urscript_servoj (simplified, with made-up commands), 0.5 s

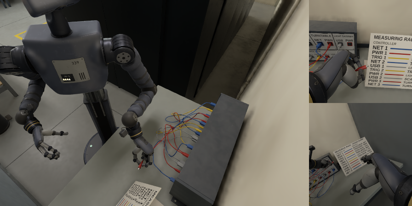R joints -43 8 8 138 74 -43 -2, 315 -116 242, 22 86 -46, 97 -14 20, 96, tips 15 -12 123, 21 106 124, 4 106 125, -13 107 122, -28 104 102. L joints -7 24 -18 128 -16 -76 100, 477 231 193, 54 -33 -78, -52 -86 0, 1, tips 17 -35 107, 18 -55 109, 6 -46 62, -10 -44 55, -23 -43 51. Torso joints 882. Base. Camera 749 209 979, -62 16 -77, 22 98 3
right: servoj([-0.7492, 0.1365, 0.1482, 2.4018, 1.2878, -0.7484, -0.0368])
right: rq_move(0)
right: set_thumb([0.015, -0.012, 0.123])
right: set_index([0.021, 0.106, 0.124])
right: set_middle([0.004, 0.106, 0.125])
right: set_ring([-0.013, 0.107, 0.122])
right: set_little([-0.028, 0.104, 0.102])
left: servoj([-0.1248, 0.4236, -0.3151, 2.2381, -0.2805, -1.3264, 1.7540])
left: rq_move(254)
left: set_thumb([0.017, -0.035, 0.107])
left: set_index([0.018, -0.055, 0.109])
left: set_middle([0.006, -0.046, 0.062])
left: set_ring([-0.010, -0.044, 0.055])
left: set_little([-0.023, -0.043, 0.051])
set_torso([0.882])
set_base([0.000, 0.000, 0.0000])

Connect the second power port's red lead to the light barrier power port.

right: servoj([-0.7483, 0.1358, 0.1471, 2.4021, 1.2847, -0.7488, -0.0348])
left: servoj([-0.0396, 0.2449, -0.3205, 2.1472, -0.5445, -1.5942, 1.8749])
left: set_thumb([0.019, -0.052, 0.097])
left: set_index([0.022, -0.038, 0.096])
left: set_middle([0.006, -0.045, 0.063])
left: set_ring([-0.010, -0.043, 0.055])
left: set_little([-0.022, -0.042, 0.051])
set_base([0.000, 0.000, 0.0001])
